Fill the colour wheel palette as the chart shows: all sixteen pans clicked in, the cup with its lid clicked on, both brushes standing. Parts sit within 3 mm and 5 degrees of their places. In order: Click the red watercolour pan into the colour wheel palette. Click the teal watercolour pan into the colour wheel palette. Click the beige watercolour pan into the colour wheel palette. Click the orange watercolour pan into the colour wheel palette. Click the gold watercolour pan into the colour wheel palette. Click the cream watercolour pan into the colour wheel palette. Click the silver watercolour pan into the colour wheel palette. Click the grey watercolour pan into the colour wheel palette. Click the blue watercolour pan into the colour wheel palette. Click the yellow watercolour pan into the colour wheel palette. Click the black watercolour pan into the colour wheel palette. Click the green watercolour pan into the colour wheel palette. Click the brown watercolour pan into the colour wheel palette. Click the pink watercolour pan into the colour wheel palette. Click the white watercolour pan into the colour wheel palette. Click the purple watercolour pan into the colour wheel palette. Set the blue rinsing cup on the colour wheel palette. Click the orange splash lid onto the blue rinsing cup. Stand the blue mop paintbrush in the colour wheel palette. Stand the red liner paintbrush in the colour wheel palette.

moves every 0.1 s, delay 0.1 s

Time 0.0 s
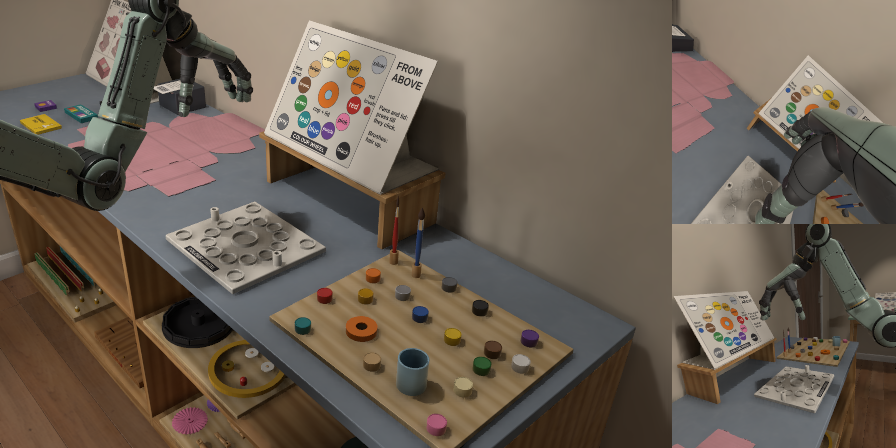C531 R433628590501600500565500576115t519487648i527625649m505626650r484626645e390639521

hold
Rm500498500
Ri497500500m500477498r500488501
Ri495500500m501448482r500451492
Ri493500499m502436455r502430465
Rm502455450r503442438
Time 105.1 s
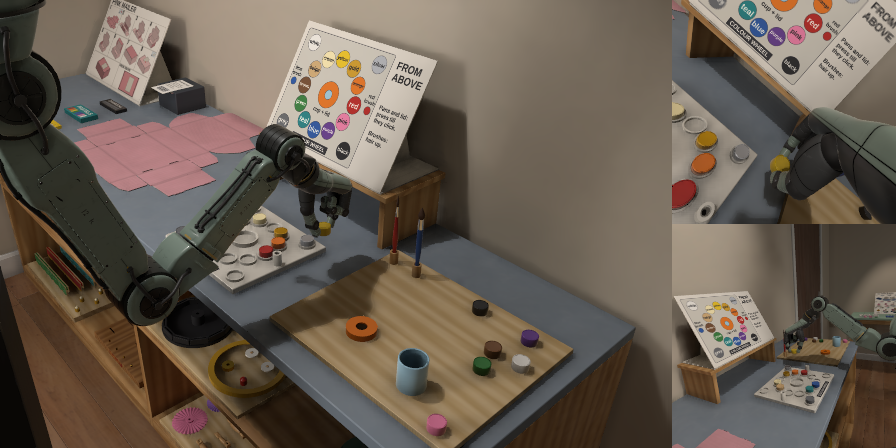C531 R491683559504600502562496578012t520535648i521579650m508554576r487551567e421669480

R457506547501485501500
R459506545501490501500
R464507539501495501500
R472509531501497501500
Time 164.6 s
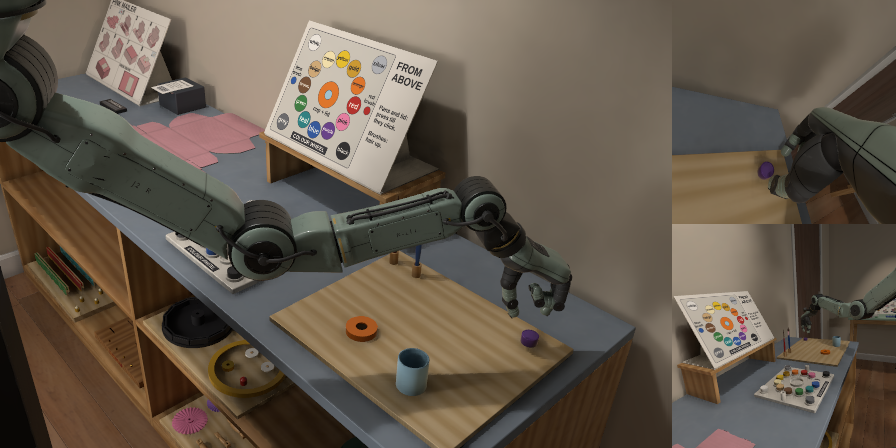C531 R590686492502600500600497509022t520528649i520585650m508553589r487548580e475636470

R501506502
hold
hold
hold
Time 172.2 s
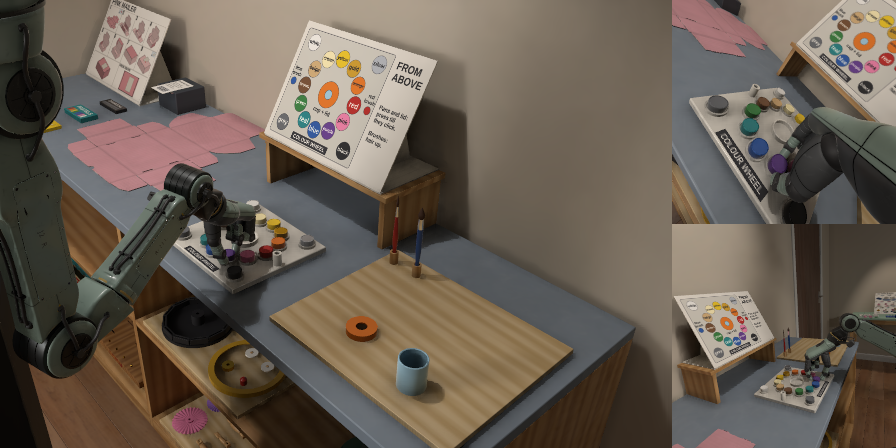C531 R444699553502600504543495590015t519532648i521579650m508554576r487552568e393676454

R500497500t500497500i499503500
R500488499i499503500
R502479497t501499500i500501500m500500501r500500501
R507476492500502500500t500496500i499504499m500499506r500498505
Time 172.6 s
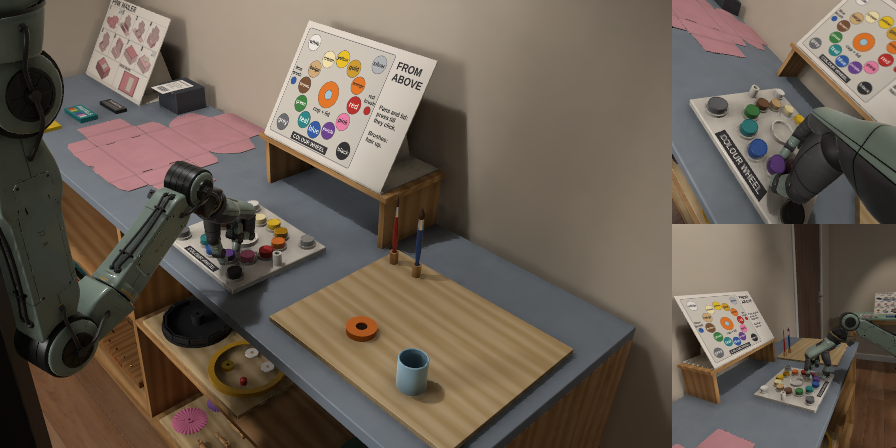C531 R444697553502600504543496590019t519530648i520581650m508554576r487552568e394676455

R514477484500503500500t500492501i499507500m500499507r500499506
R525480473499503500500t500489501i500510500m500500507r500499506
R534484464499504500500t500488500i500511500m500500507r500499506
R538487461500509500500t500488500i500511500m500499506r500498505
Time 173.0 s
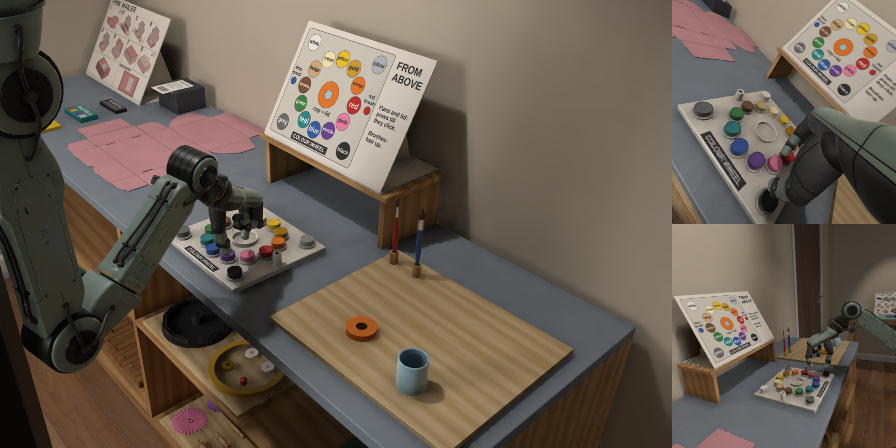C531 R451687546503600504546495589029t519523649i519588650m508553583r487551574e396676457

R539489460499515500500t500493500m500499504r500498504
R540490458499519500500t500497500m500500502
R542491456499522500500
R545493454499521499500
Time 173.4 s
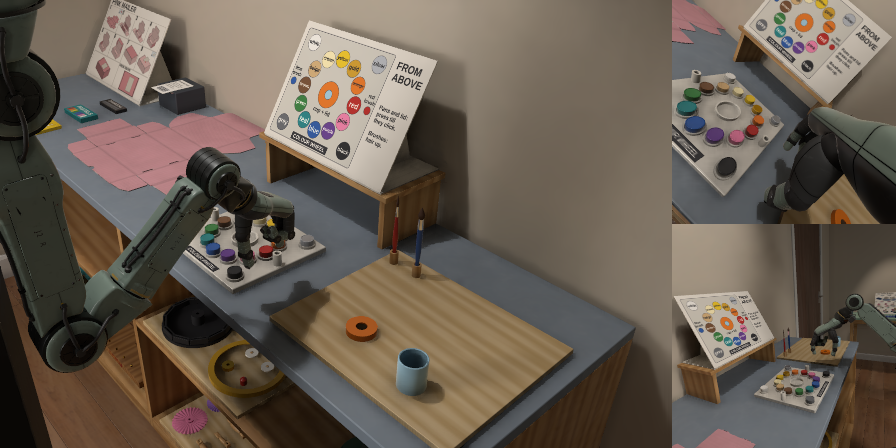C531 R468682528503600504563495578044t519512649i519599650m508552589r487548579e397676458

R548495453498518499500
R549495453498517500500
R548495452499516500500
R547496452499517499500
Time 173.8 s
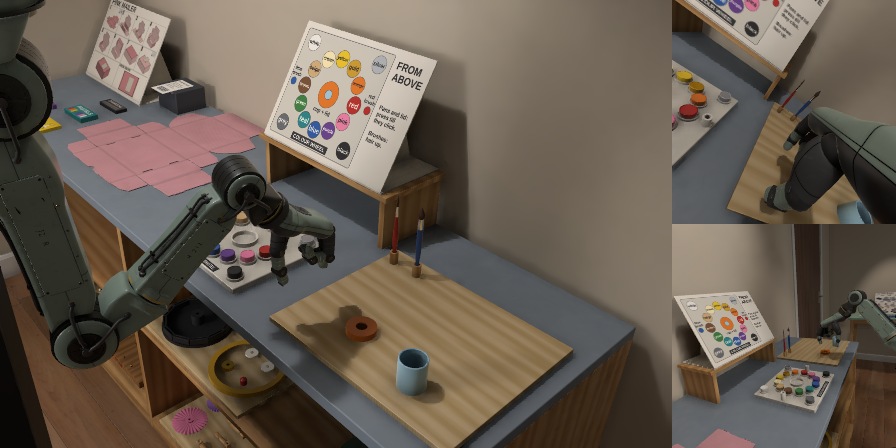C531 R489679508503600503582496557045t519512649i519599650m508553589r487548579e404675460

R545496454499519499500
R544495455499521499500
R544494456498523499500
R544495456498519499500
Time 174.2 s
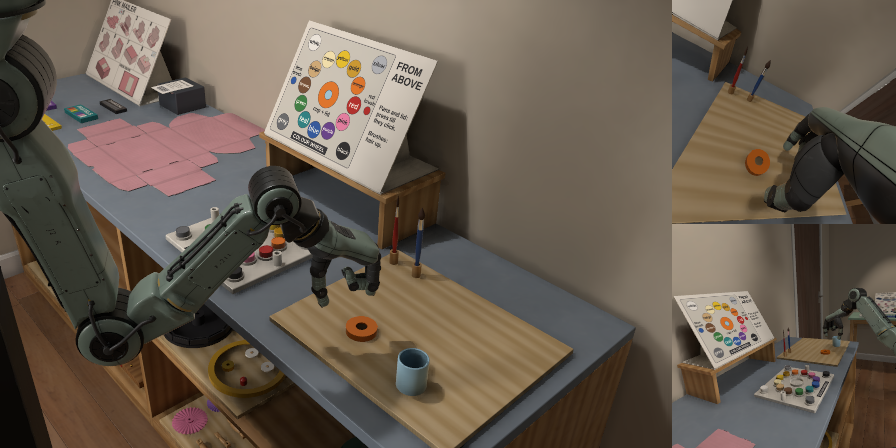C531 R510677488503600502595496532045t519512649i519599650m508553589r487548579e415673460

R543497456499512499500
R538501460499507499500
R532506468499505499500
R521510479499503499500
